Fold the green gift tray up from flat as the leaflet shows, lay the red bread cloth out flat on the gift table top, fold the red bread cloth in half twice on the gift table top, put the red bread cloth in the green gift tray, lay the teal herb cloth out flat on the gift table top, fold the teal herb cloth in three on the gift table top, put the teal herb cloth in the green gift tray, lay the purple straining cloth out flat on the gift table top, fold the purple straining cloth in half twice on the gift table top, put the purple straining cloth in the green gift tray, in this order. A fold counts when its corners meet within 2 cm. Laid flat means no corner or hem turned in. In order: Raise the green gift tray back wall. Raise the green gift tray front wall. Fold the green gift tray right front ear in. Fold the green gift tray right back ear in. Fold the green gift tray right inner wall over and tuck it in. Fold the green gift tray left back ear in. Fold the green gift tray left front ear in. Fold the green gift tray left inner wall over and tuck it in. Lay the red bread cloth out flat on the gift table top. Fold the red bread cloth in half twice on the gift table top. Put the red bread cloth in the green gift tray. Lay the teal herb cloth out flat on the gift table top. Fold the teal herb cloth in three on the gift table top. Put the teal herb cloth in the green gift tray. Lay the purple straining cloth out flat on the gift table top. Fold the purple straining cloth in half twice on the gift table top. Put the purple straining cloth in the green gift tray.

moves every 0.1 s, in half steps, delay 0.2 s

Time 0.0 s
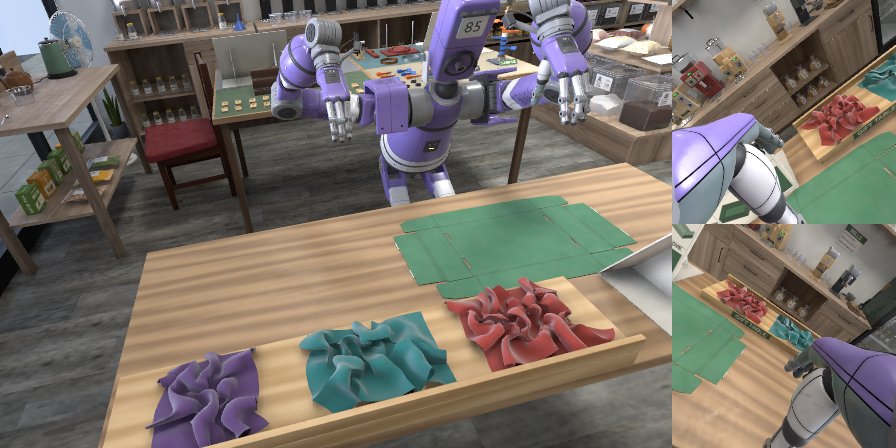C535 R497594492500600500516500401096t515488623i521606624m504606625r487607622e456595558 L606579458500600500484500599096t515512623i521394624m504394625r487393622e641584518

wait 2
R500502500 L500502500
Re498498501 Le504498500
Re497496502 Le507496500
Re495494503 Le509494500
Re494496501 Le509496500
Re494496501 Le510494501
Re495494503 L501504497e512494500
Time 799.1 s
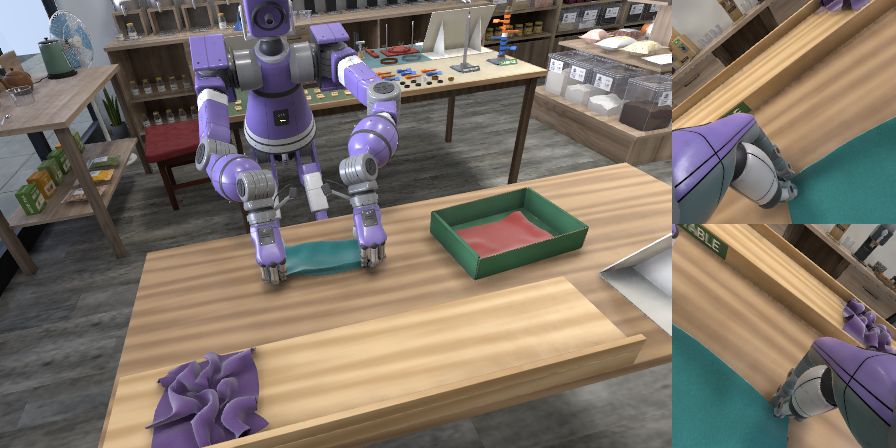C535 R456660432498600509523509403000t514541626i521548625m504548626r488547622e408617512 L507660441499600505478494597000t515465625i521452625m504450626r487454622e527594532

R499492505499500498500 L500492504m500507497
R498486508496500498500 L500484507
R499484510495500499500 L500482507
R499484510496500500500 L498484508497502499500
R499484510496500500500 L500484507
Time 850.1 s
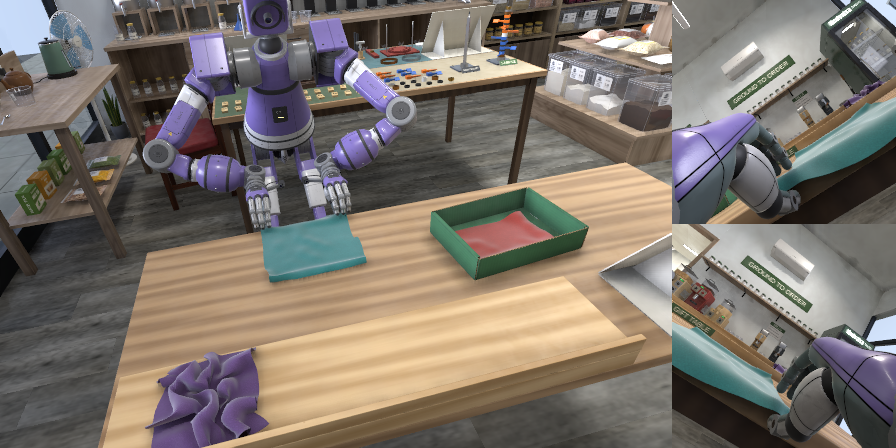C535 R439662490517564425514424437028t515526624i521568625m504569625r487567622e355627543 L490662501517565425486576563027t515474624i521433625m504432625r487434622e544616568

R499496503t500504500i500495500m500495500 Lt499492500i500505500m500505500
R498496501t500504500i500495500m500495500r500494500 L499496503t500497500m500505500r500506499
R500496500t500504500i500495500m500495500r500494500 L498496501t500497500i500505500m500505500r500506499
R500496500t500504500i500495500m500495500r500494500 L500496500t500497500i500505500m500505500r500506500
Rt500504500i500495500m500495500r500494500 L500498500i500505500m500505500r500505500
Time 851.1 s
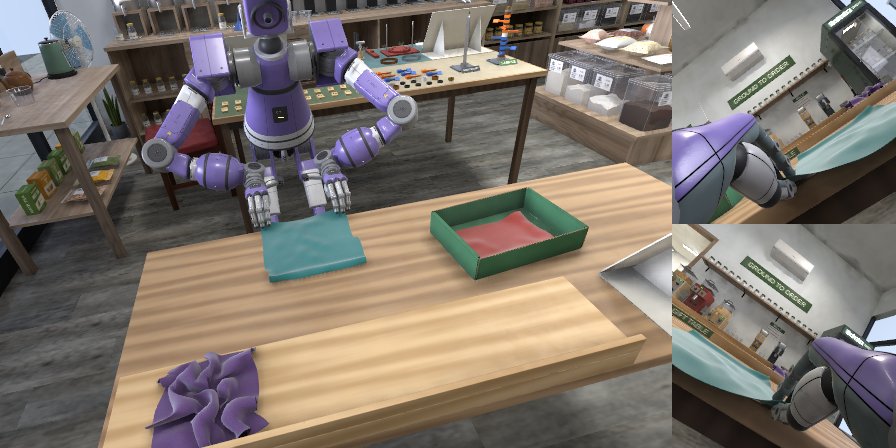C535 R439660490517564425514423437001t515538624i521553626m504554626r487549622e355626543 L490660502517564425486576563001t515463624i521446626m504446625r487450622e545616568

Rt500507499i500497499m501498499 Lt500494500
R501496497503500501500t500511497i499493498m501496498 L501496497503500501500t501494498i499505498m501503498
R503488494508500502500t501518494i499490496m501494497 L502490492507500500500t502486495i499509496m501505497
R503482489511500503500t502521492i498487495m501493496 L502482487511500503500t503480492i498513495m501507496
R502482487514500504500 L502478487514500504500t503479492i498513494
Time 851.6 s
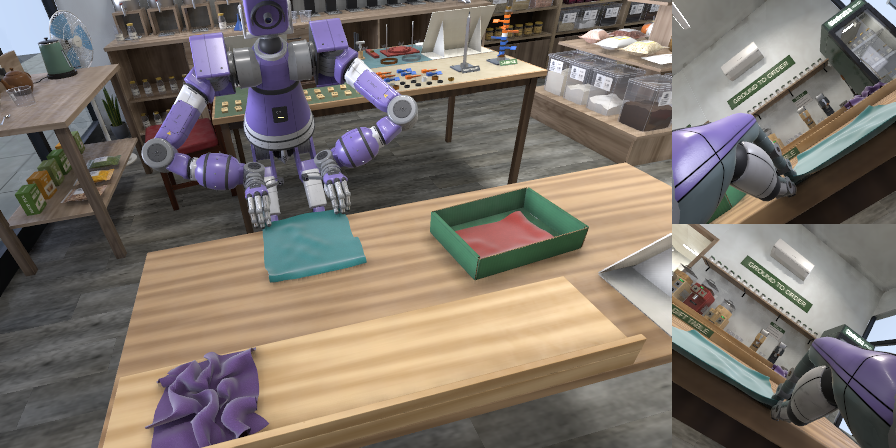C535 R439660490517565426514424437000t515538626i521551626m504549626r487547621e355626543 L490660502517565426486576563000t514462626i522449626m503451627r487453622e545615568

R503478485514500504500 L504478486514500504500
R503472482513500502500 L504472484513500502500e510470490
R504468479511500503500t502520492e499474478 L504468479513500502500e509466488
R504466479511500503500 L506466478511500503500e509468492
R504472484508500502500 L504472484508500502500
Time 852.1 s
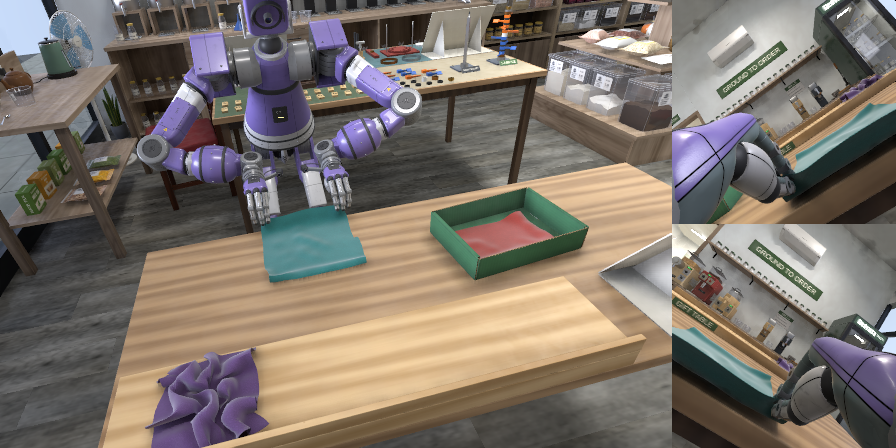C535 R440655487515573433516431429000t515539625i520551626m505549626r487547621e354622539 L491655499515573433484569571000t514460625i520449626m504452626r487453622e548609567

R502486492 L502486492
hold
hold
hold
hold
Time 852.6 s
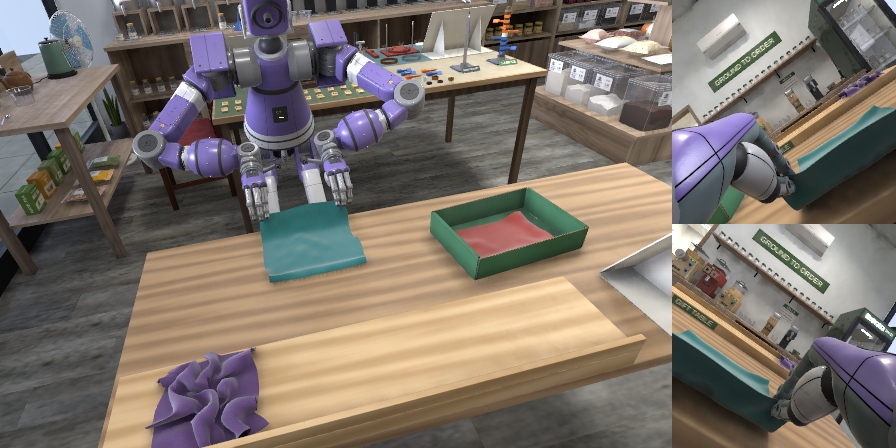C535 R441649483514577438517437425000t515539625i520551626m505549626r487547621e354618536 L492649495514578438483563576000t514460625i520449626m504452626r487453622e550604565

R500502500502500499500
hold
R500500500500500500500
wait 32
R502488480506500503500 L505488481508500502500
R508476461514500504500 L510476462514500504500
R512470452515500503500 L513470454515500503500
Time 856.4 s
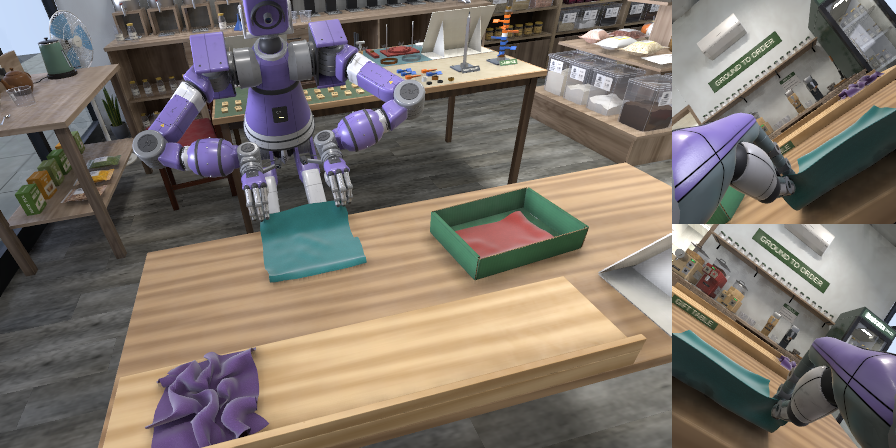C535 R441649483514578439517438424000t515539625i520551626m505549626r487547621e354618536 L492649495514578439483562576000t514460625i520449626m504452626r487453622e550604565

R511470455515500503500 L511470455515500503500e500460484
R509462456511500503500 L509462456511500503500e499460482
R509456456505500501500e512466472 L509456456505500501500e499466487
R509454456503500501500 L510456457503500501500e499470489
R509454456503500501500 L510454457503500501500
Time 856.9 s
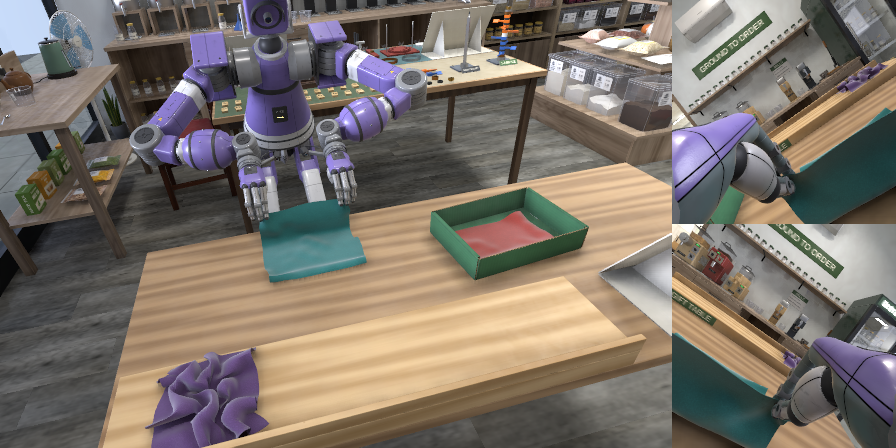C535 R444641471512585449519448417000t515539625i520551626m505549626r487547621e358612529 L495641483512585449481553583000t514460625i520449626m504452626r487453622e550595562

R511454455504500500500 L512454456503500501500
R509456456503500501500 L511456455503500501500
R509454456 L511454455
R509454456 L510454457
R510454457 L510454457e492470486
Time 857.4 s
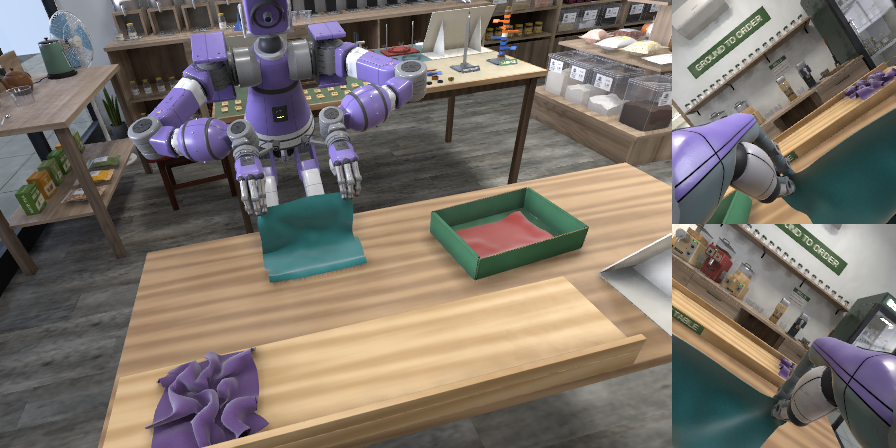C535 R446629459511587451519450415000t515539625i520551626m505549626r487547621e362604523 L497629471511587451481550584000t514460625i520449626m504452626r487453622e549588559

R510452457 L509452456e489468485
R510454457 L510454457e489472485
R508456458 L508454458
R509460463 L509460463
R508458466e518470487 L510458465
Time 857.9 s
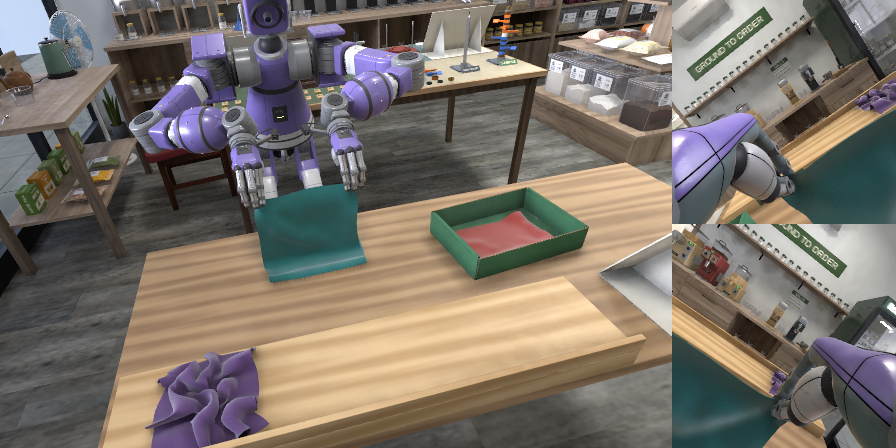C535 R449617448511587451519450415000t515539625i520551626m505549626r487547621e367598518 L500617459511587451481550584000t514460625i520449626m504452626r487453622e547580555

R509462467 L509462467
R506464467500500500500 L509462467
R507464468 L506464467
R505464469 L507464468500500500500
R505478481 L503476482
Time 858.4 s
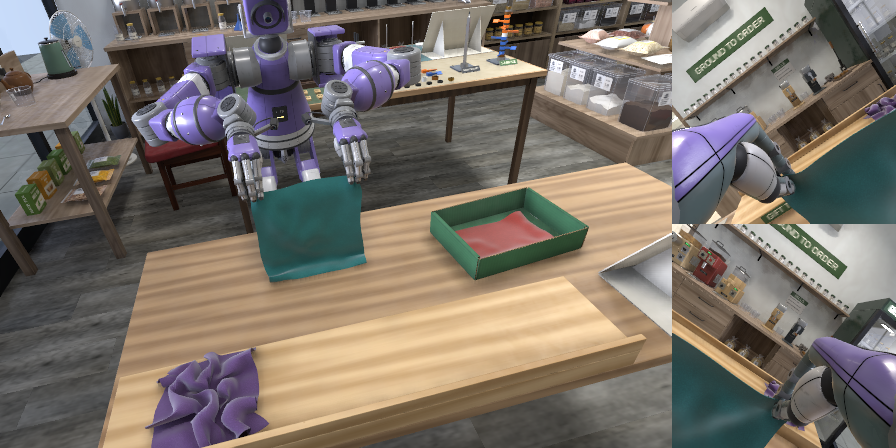C535 R451606438511587451519450415000t515539625i520551626m505549626r487547621e373592515 L502606450511587451481550584000t514460625i520449626m504452626r487453622e543576551

hold
hold
hold
hold
hold
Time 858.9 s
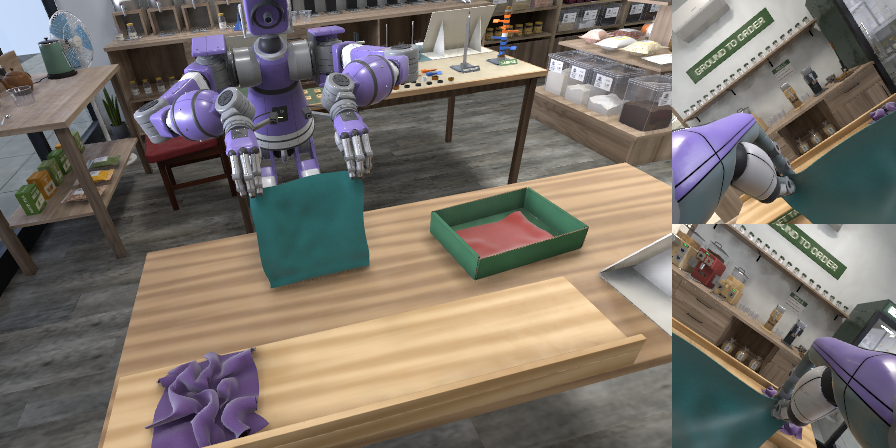C535 R452602435511587451519450415000t515539625i520551626m505549626r487547621e376589513 L503602447511587451481550584000t514460625i520449626m504452626r487453622e541573550

hold
hold
hold
hold
hold
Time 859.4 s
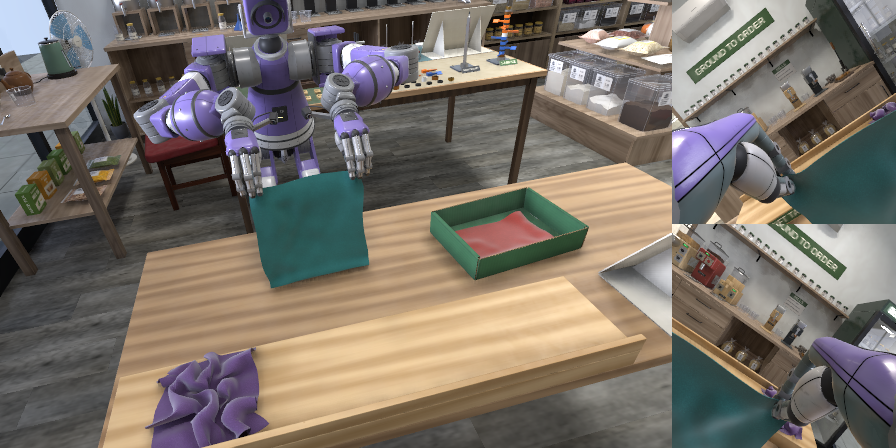C535 R452602435511587451519450416000t515539625i520551626m505549626r487547621e376589513 L503602447511587451481550584000t514460625i520449626m504452626r487453622e541574550

hold
hold
hold
hold
hold
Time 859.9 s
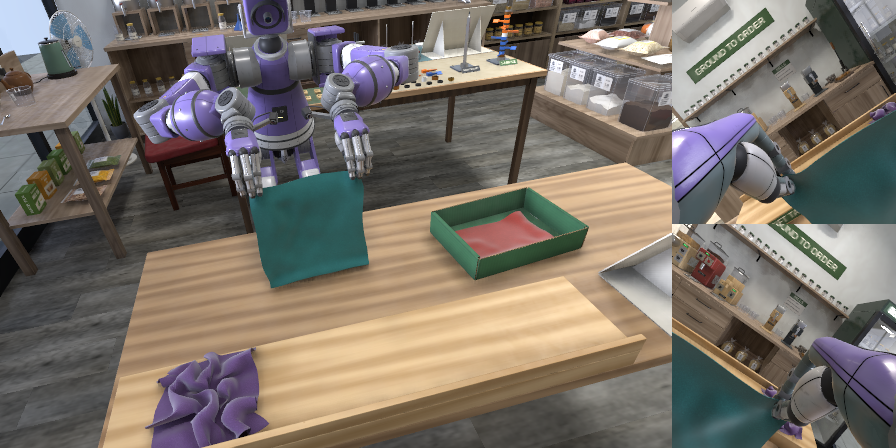C535 R452602435511587451519450416000t515539625i520551626m505549626r487547621e376589513 L503602447511587451481550584000t514460625i520449626m504452626r487453622e541574550

hold
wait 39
Re507522500
Re516546504
Re525558507
Re528556509
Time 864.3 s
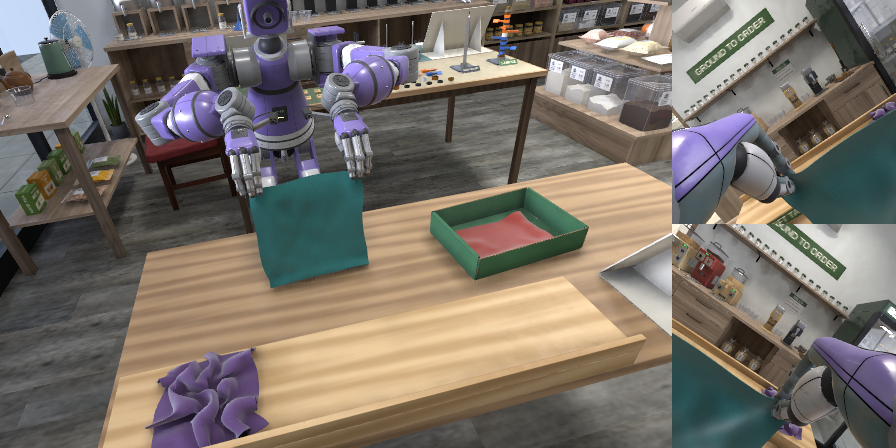C535 R452602435511587451519450416000t515539625i520551626m505549626r487547621e376591514 L503602447511587451481550584000t514460625i520449626m504452626r487453622e541574550

R500502500e534558511
Re539556512
Re543554515
Re548550516
R500500500e552548519
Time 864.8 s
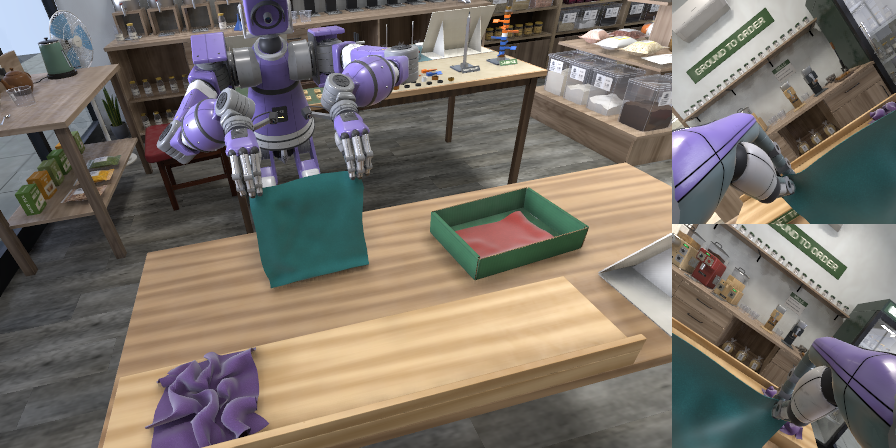C535 R452602435511587452519450415000t515539625i520551626m505549626r487547621e384606516 L503602447511587451481550584000t514460625i520449626m504452626r487453622e541574550

Re540534514
hold
hold
hold
hold
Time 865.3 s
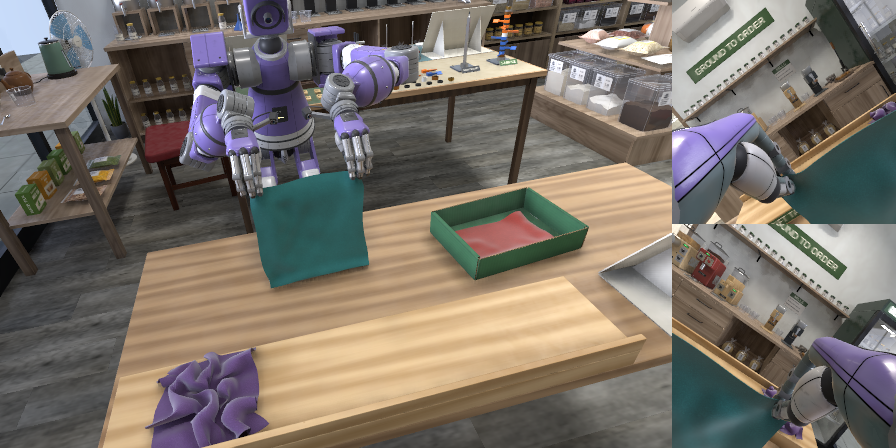C535 R452602435511587451519450415000t515539625i520551626m505549626r487547621e395616519 L503602447511587451481550584000t514460625i520449626m504452626r487453622e541574550

R500500500 L502500499
hold
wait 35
R503496498503500501500 L503496501503500501500
R505492497505500501500 L505494501505500501500
R508490498508500502500 L507490500506500503500
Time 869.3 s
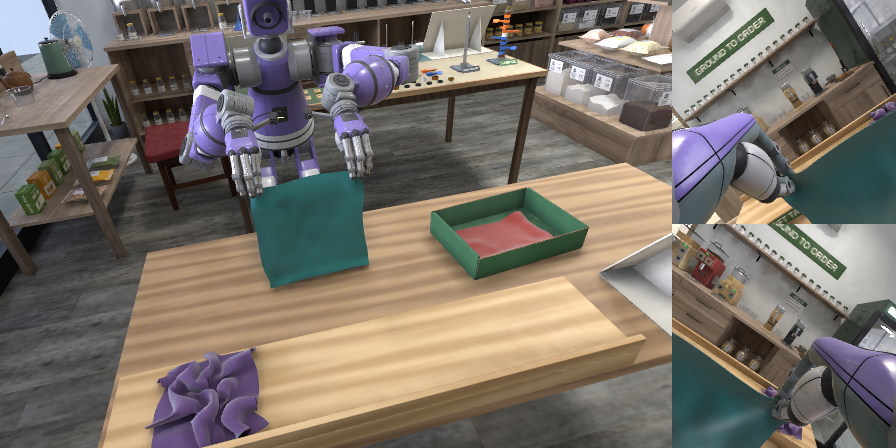C535 R452602435511587451519450416000t515539625i520551626m505549626r487547621e394615519 L503602447511587451481550584000t514460625i520449626m504452626r487453622e541574550

R506494499 L505492501508500502500
R504502507505500501500 L502502508e502488503
R499514514505500501500 L497514515504500500500
R495518519505500501500 L498520520505500501500
R493522520505500501500 L498522520505500501500
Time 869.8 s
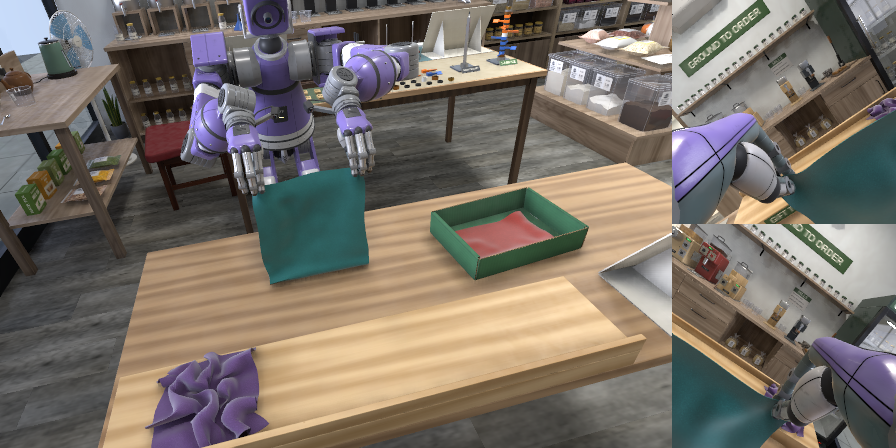C535 R453601435510589455519454413000t515539625i520551626m505549626r487547621e397612518 L504601447510589456480545587000t514460625i520449626m504452626r487453622e541571550

R495518519504500500500 L495518519505500501500
R495520519504500500500 L495520519505500501500
R496522521504500502500 L496522521
R495524524504500502500 L495524524503500501500
R494524522503500501500 L495524524504500500500
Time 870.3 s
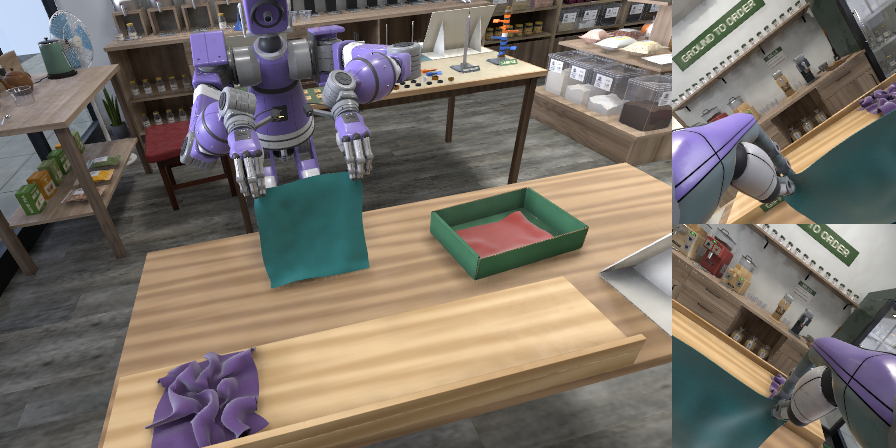C535 R452606440509591460520459411000t515539625i520551626m505549626r487547621e395616520 L503606453509591460480541589000t514460625i520449626m504452626r487453622e543573552

R494526522504500500500 L493526525
R494524522 L494524522503500501500
R496524521503500501500 L496524521504500502500
R498514513 L496514514
R499506505 L499506505
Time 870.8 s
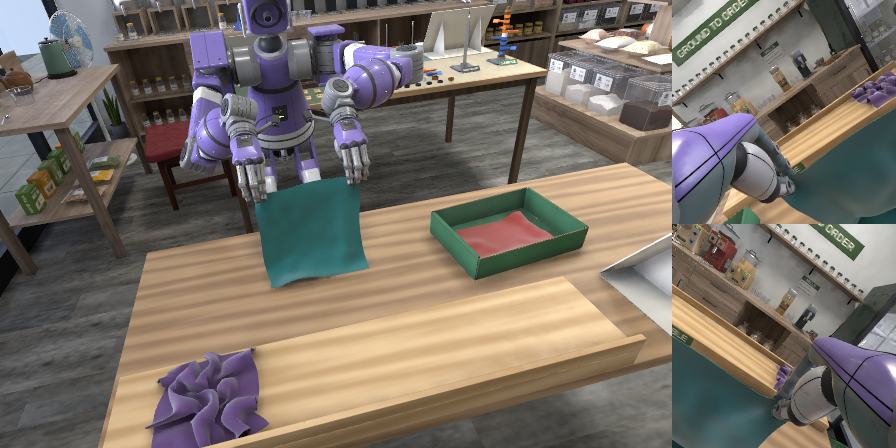C535 R451612446509592462520461410000t515539625i520551626m505549626r487547621e392621524 L501612459509592462480539590000t514460625i520449626m504452626r487453622e546576554

hold
R500500500
hold
hold
hold
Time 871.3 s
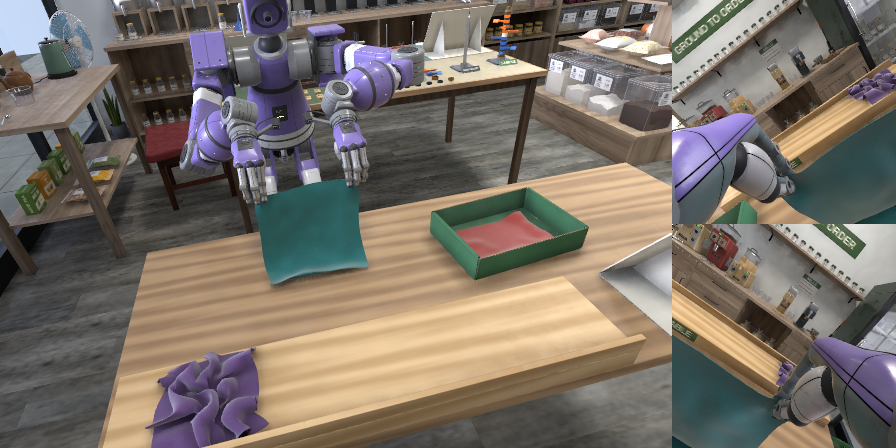C535 R450615448508593463520462410000t515539625i520551626m505549626r487547621e391623525 L501615461508593464479537590000t514460625i520449626m504452626r487453622e546577555

hold
hold
hold
hold
hold
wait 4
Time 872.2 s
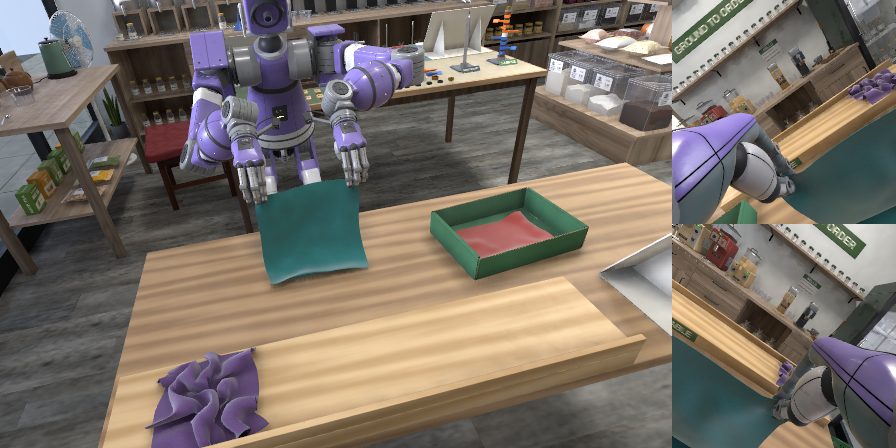C535 R450615448508593463520462410000t515539625i520551626m505549626r487547621e391623525 L501615461508593464479537590000t514460625i520449626m504452626r487453622e546577554

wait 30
Re501506495
R499502505503500501500 L499502505
R497504511 L499506510
R496502514 L498504513502500499500
R496510514 L497508515
R498508513503500501500 L496508514503500501500
R498506513 L498506513
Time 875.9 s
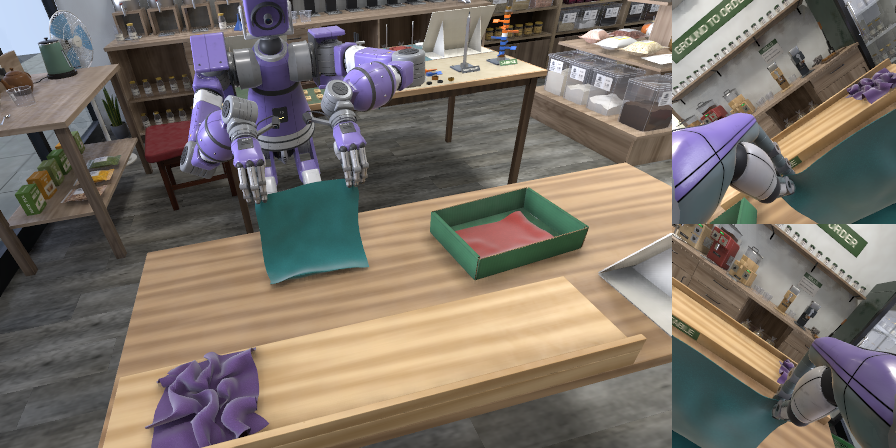C535 R450615450508593464520463409000t515539625i520551626m505549626r487547621e391624525 L501616463508593464479537591000t514460625i520449626m504452626r487453622e547578555

R498504508
L499502503
hold
hold
hold
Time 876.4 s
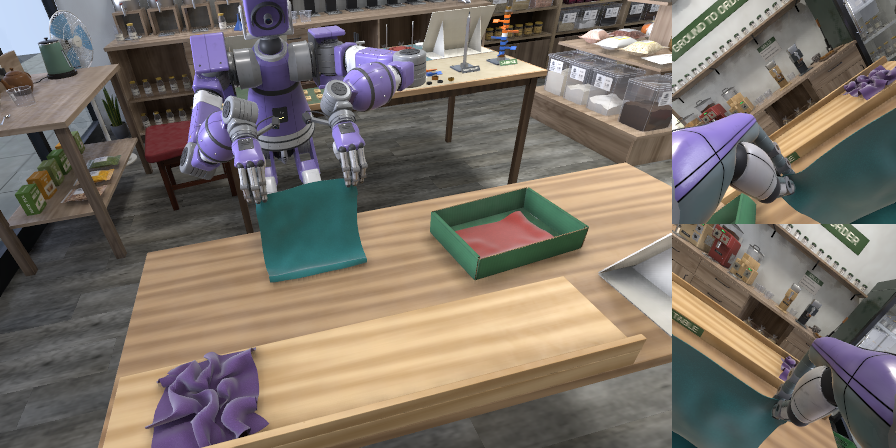C535 R449617453508593465520464409000t515539625i520551626m505549626r487547621e390625526 L500617465508593465479536591000t514460625i520449626m504452626r487453622e548578556

hold
hold
hold
hold
hold
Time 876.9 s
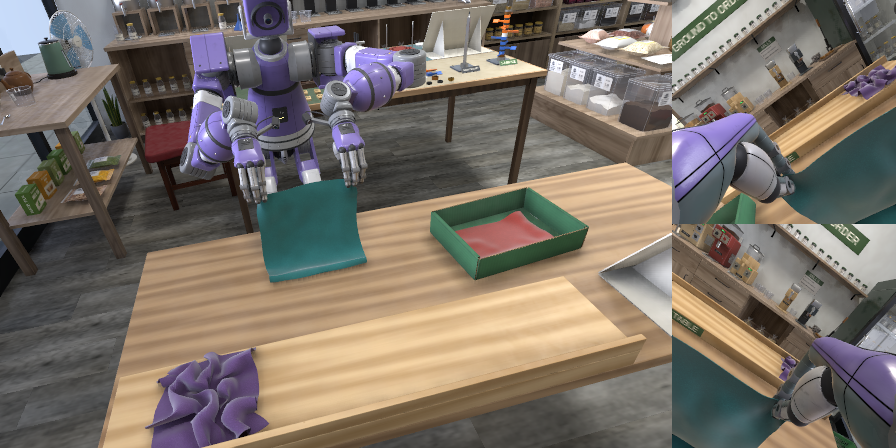C535 R449617453508593465520464409000t515539625i520551626m505549626r487547621e390625526 L500617465508593465479536591000t514460625i520449626m504452626r487453622e548578556

hold
hold
hold
hold
hold
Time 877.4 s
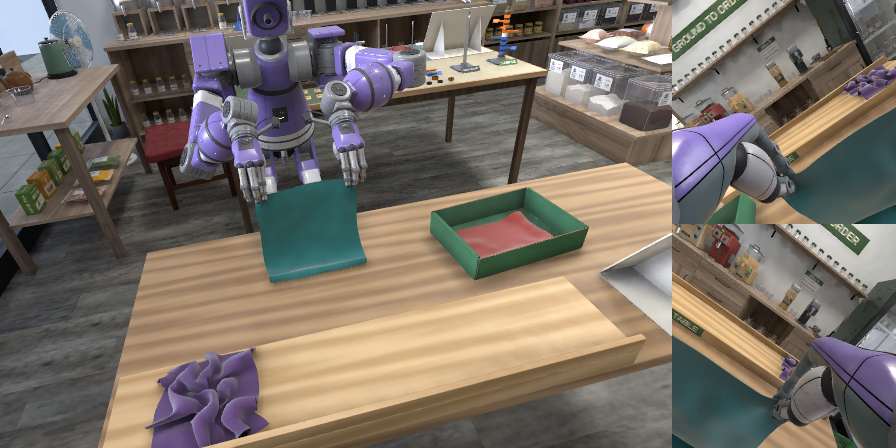C535 R449617453508593465520464409000t515539625i520551626m505549626r487547621e390625526 L500617465508593465479536591000t514460625i520449626m504452626r487453622e548578556

hold
hold
hold
hold
hold
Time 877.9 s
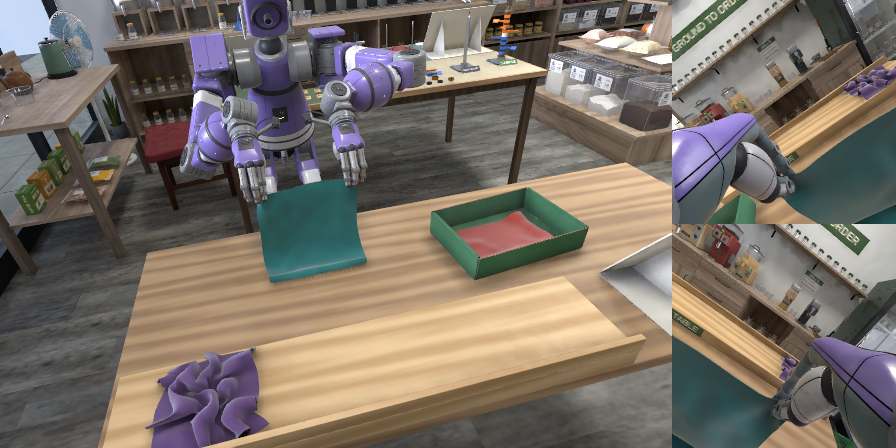C535 R449617453508593465520464409000t515539625i520551626m505549626r487547621e390625526 L500617465508593465479536591000t514460625i520449626m504452626r487453622e548578556

hold
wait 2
R504486479497500499500 L504484479497500499500
R509472460495500499500 L509470460495500499500
R512466452493500500500 L512464452493500500500
R510466453492500498500 L513466454493500500500
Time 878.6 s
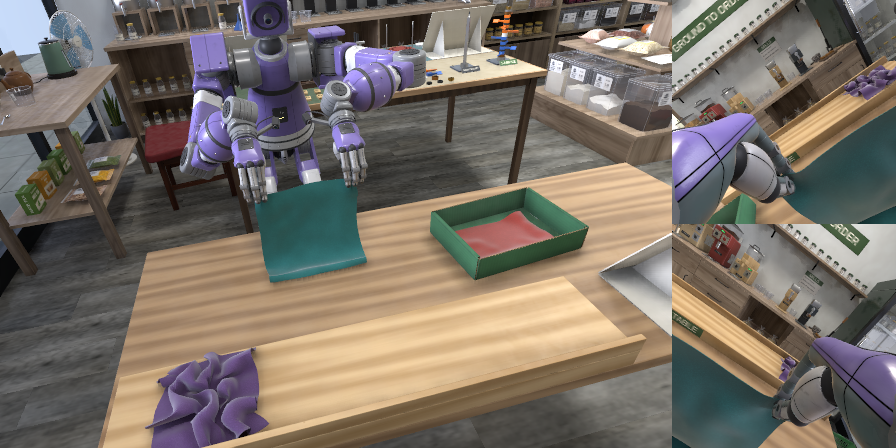C535 R449616452508593465520464409000t515539625i520551626m505549626r487547621e391624525 L500617465508593465479536591000t514460625i520449626m504452626r487453622e547578555

R509468456492500498500 L509468456493500500500e485484486
R509472456492500498500 L509472456492500498500
R509478456493500500500 L510476457492500498500
R508478458493500500500 L511478459492500498500
R505488476 L507488475
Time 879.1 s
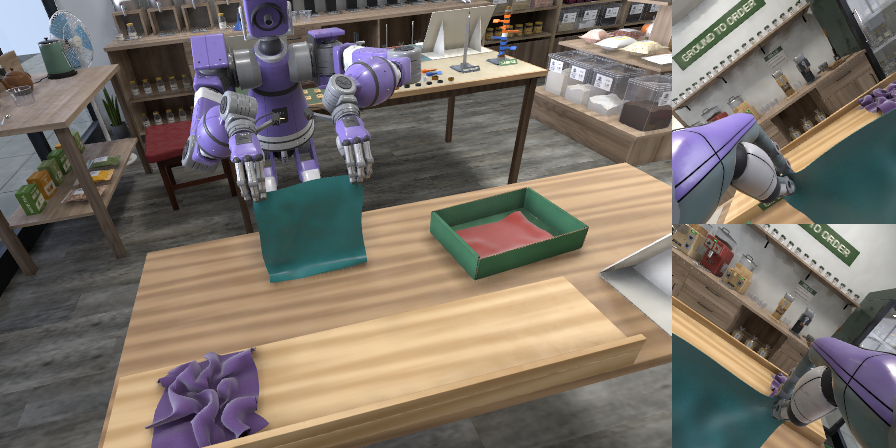C535 R452607439509591459520458412000t515539625i520551626m505549626r487547621e396617520 L503607451509591459480542588000t514460625i520449626m504452626r487453622e543575551

L502496492
R500500500499500498500
hold
hold
hold
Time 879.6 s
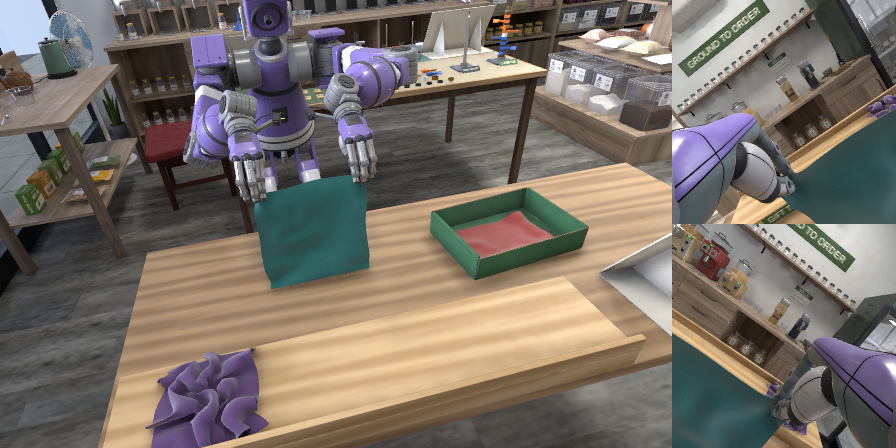C535 R454604433510589456520455413000t515539625i520551626m505549626r487547621e398614518 L505604445510589456480546587000t514460625i520449626m504452626r487453622e541575549

hold
hold
hold
hold
hold
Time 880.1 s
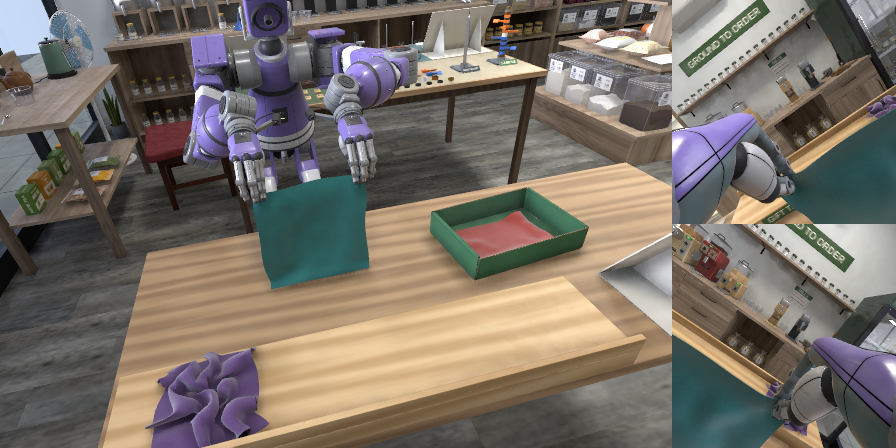C535 R454604433510589456519455413000t515539625i520551626m505549626r487547621e398614518 L505604445510589455480546587000t514460625i520449626m504452626r487453622e541575549

hold
hold
hold
hold
hold
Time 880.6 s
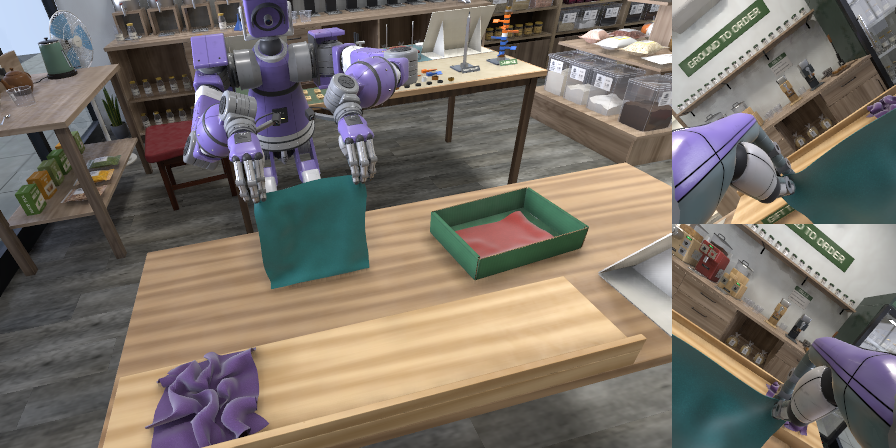C535 R454604433510589456519455413000t515539625i520551626m505549626r487547621e398614518 L505604445510589455480546587000t514460625i520449626m504452626r487453622e541575549

R499494503 L499494503
R498490508 L498490508
R497488511 L497488511
R497492511 L497490511
R496500514503500501500 L498500513503500501500
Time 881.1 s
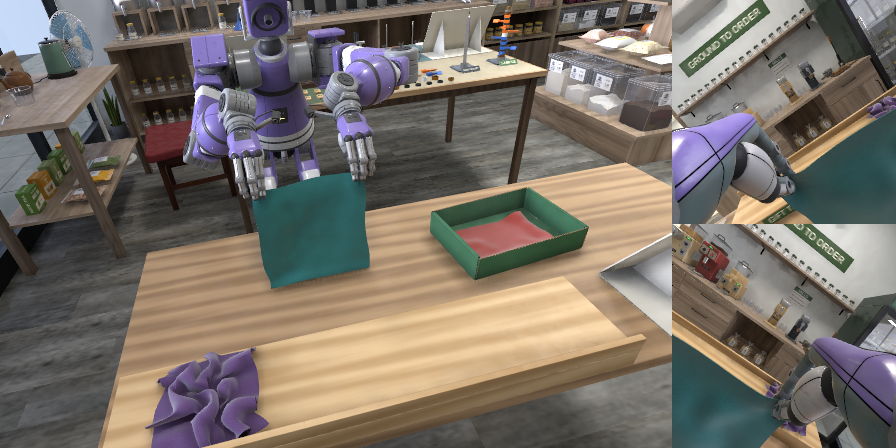C535 R454603434510589456519455413000t515539625i520551626m505549626r487547621e398614518 L504603446510589455480546587000t514460625i520449626m504452626r487453622e541574549

R496510516 L498510517505500501500
R496514516504500502500 L498516517505500501500
R496514516505500501500 L496516516504500500500
R496514516505500501500 L496516516504500500500
R496516516505500501500 L497516518505500501500
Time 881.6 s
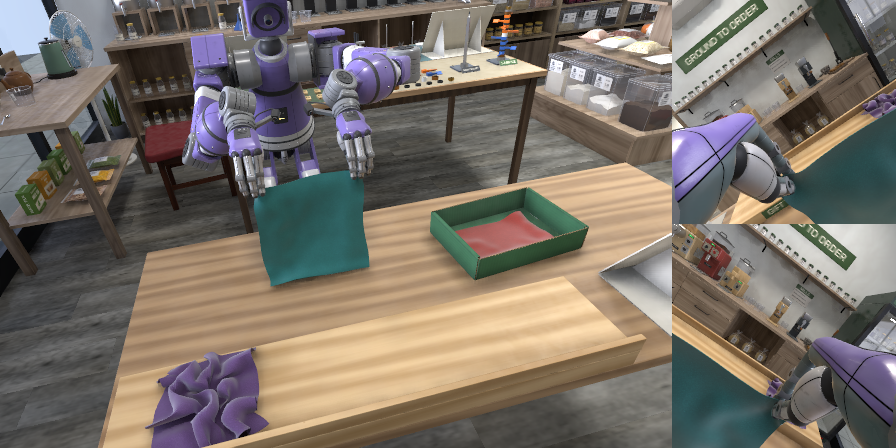C535 R453604437509590457520456412000t515539625i520551626m505549626r487547621e397616519 L503604450509590458480543588000t514460625i520449626m504452626r487453622e543574551

R497520518 L498520520e506500506
R496524521503500501500 L494524522503500501500
R495526524504500500500 L495526524503500501500
R493528525 L495528524505500501500
R493526525503500501500 L495524524
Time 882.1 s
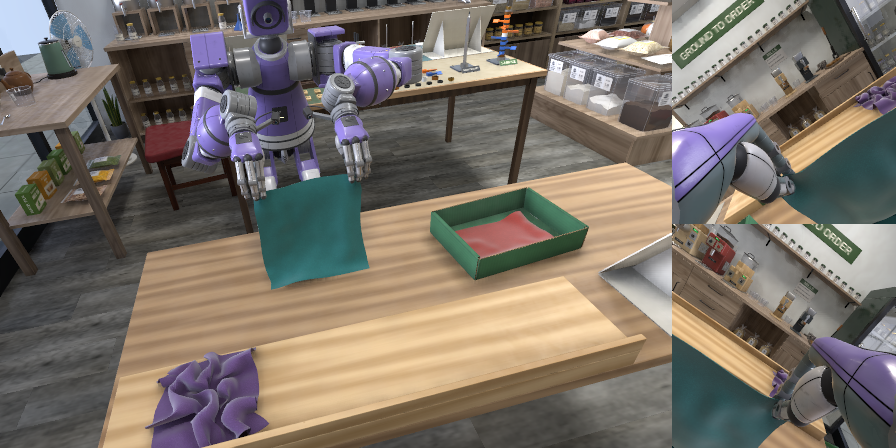C535 R451609443509592461520460411000t515539625i520551626m505549626r487547621e395619521 L502610456509592461479540589000t514460625i520449626m504452626r487453622e544575553

R493526525504500502500 L495524524503500501500
R496524521 L495524524504500500500
R497522518503500501500 L496520521
R495520519504500500500e487512505 L497520518503500501500
R495520519 L495522519504500502500e506502506
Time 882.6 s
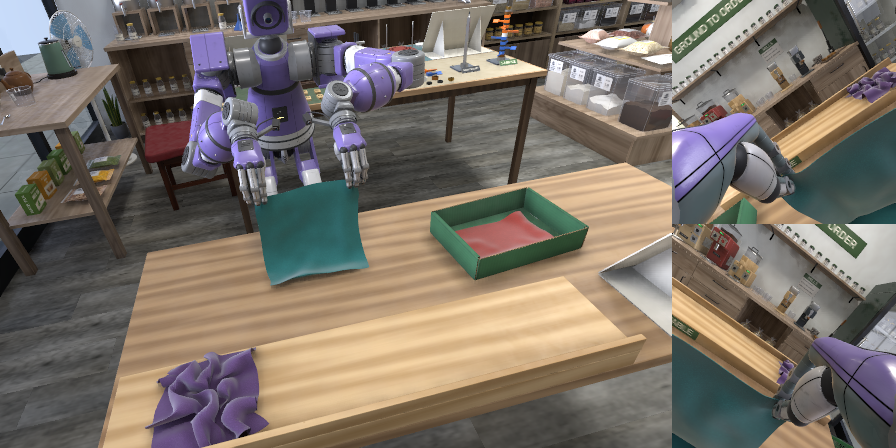C535 R450616450508593463520463410000t515539625i520551626m505549626r487547621e392624525 L501616462508593464479537591000t514460625i520449626m504452626r487453622e547578555

R495520519504500502500 L495522519505500501500
R495520519 L495518519
R496522521504500500500 L498524520504500500500
R497520518504500500500 L498520520
R497520518 L497520518503500501500
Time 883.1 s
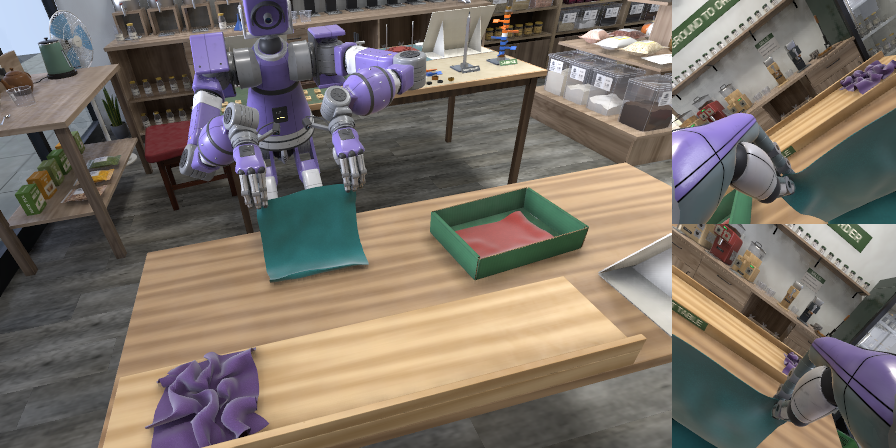C535 R449621454507594466521465409000t515539625i520551626m505549626r487547621e389628528 L500621467508594467479534591000t514460625i520448626m504452626r487453622e548580556

R497518518503500501500 L495520519503500501500
R495520519504500502500 L495520519504500502500m501507497
R495518519504500502500 L497518518
R497512511 L498512513503500501500
hold
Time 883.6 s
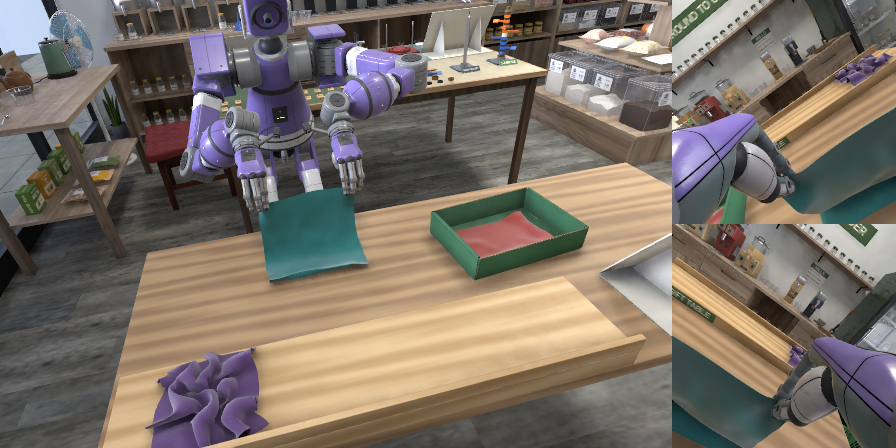C535 R447627460507595469521468407000t515539625i520551626m505549626r487547621e387631531 L498627473506595469478531592000t514460625i520449626m505452626r487453622e549582558

R500500500
hold
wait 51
R499504503 L499502505
R499506505502500499500 L497506511
R499508505 L498508513
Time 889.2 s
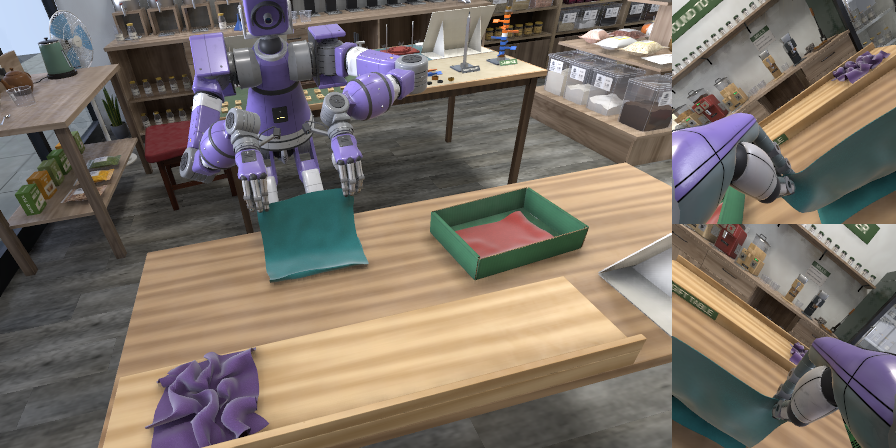C535 R447628461506595470521469407000t515539625i520551626m505549626r487547621e386632532 L498628474507595470478531593000t514460625i520449626m505452626r487453622e550583558

R499508505503500501500 L498508513502500499500
R500508507 L498508513503500501500
R500506507 L497506511
R499504505
L499500503
